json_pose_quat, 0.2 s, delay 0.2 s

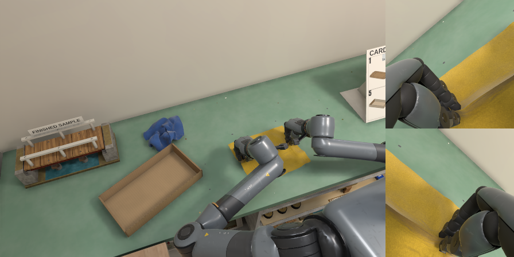R 503 -107 35, 0 -1 -100, 100 -3 0, 0, tips 16 38 125, 24 51 125, 6 51 125, -13 48 121. L 507 81 35, 0 0 -100, -100 2 0, 0, tips 16 -37 124, 24 -50 125, 6 -50 125, -13 -48 120. Camera -50 464 1027, 60 -19 -77, -38 -92 -7
{"right": {"position": [0.503, -0.107, 0.035], "rotation": [0.001, 0.717, 0.697, -0.004], "gripper": 0.000, "thumb": [0.016, 0.038, 0.125], "index": [0.024, 0.051, 0.125], "middle": [0.006, 0.051, 0.125], "ring": [-0.013, 0.048, 0.121]}, "left": {"position": [0.507, 0.081, 0.035], "rotation": [0.000, -0.699, 0.715, 0.001], "gripper": 0.000, "thumb": [0.016, -0.037, 0.124], "index": [0.024, -0.050, 0.125], "middle": [0.006, -0.050, 0.125], "ring": [-0.013, -0.048, 0.120]}}

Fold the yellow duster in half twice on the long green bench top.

{"right": {"position": [0.503, -0.107, 0.053], "thumb": [0.018, 0.058, 0.118], "index": [0.023, 0.039, 0.120], "middle": [0.006, 0.046, 0.122], "ring": [-0.013, 0.049, 0.121]}, "left": {"position": [0.507, 0.080, 0.053], "rotation": [-0.002, -0.699, 0.715, 0.003], "thumb": [0.018, -0.054, 0.117], "index": [0.023, -0.039, 0.120], "middle": [0.006, -0.046, 0.122]}}
